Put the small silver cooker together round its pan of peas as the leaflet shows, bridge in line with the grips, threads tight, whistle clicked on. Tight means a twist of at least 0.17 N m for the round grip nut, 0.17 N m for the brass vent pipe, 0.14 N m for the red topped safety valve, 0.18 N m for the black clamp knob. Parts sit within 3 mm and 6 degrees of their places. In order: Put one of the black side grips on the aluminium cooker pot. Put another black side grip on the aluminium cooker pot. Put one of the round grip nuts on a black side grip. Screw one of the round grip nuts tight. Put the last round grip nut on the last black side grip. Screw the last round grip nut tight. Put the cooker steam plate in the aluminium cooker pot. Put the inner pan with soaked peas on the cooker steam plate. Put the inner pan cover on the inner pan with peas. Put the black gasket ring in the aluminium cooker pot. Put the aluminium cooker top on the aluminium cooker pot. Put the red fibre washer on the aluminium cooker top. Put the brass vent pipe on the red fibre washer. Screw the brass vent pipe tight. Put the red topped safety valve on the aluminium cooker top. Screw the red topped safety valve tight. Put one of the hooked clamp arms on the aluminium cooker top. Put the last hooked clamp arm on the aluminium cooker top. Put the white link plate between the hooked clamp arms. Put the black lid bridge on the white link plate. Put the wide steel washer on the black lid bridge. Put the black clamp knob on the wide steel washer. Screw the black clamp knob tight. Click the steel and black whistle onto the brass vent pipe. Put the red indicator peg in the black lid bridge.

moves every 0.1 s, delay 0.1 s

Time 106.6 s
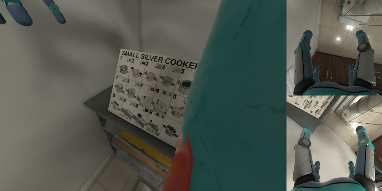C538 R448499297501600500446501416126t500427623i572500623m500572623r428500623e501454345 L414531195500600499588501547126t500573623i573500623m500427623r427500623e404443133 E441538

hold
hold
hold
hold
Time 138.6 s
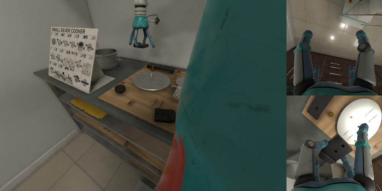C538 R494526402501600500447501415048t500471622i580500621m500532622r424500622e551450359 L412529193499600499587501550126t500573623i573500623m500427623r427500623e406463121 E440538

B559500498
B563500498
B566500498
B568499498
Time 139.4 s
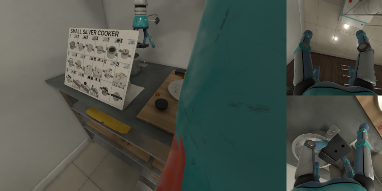C537 R498524399501600500447501415048t500471622i580500621m500532622r424500622e556449355 L413528191499600499587501549126t500573623i573500623m500427623r427500623e407461119 E440538

B565500501
B561500501
B557500501
B551500500
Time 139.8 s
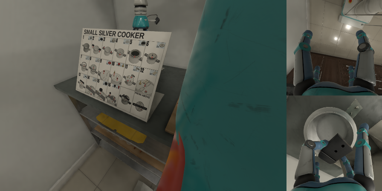C538 R492525401501600500447501415048t500471622i580500621m500532622r424500622e550449358 L410529192500600499587501550126t500573623i573500623m500427623r427500623e404462120 E440538

B544500500
B537500500
B530500500
B521500500
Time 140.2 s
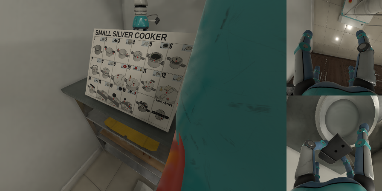C538 R493529400502600500448501415048t500471622i580500621m500532622r424500622e550453358 L411532191500600499586501550126t500573623i573500623m500427623r427500623e405465120 E440538

B512500500
hold
hold
hold
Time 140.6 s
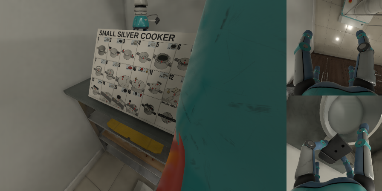C539 R495528401501600500448501415048t500471622i580500620m500532622r424500622e551453360 L414532191500600499586501551126t500573623i573500623m500427623r427500623e407465120 E440538

hold
hold
hold
R497498501
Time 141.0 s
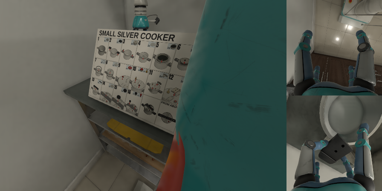C539 R495528401501600500448501415048t500471622i580500620m500532622r424500622e551453360 L414532191500600499586501551126t500573623i573500623m500427623r427500623e407465120 E440538

R491499504500499500500
R484499507500498500500 L500499500
R481499508500498500500
R480498508500498500500
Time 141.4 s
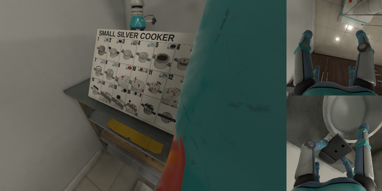C539 R490529403501600500450501414048t500471622i580500620m500532622r424500622e546454361 L414532191500600499586501551126t500573623i573500623m500427623r427500623e407465121 E440538

R480498508500498501500
R483499506
R488499504501499500500
hold
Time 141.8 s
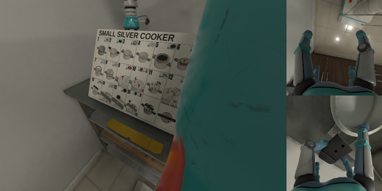C539 R482529406501600500452500412048t500471622i580500620m500532622r424500622e537457361 L414532191500600499586501551126t500573623i573500623m500427623r427500623e407465121 E440538

hold
hold
hold
R501502500500499500500
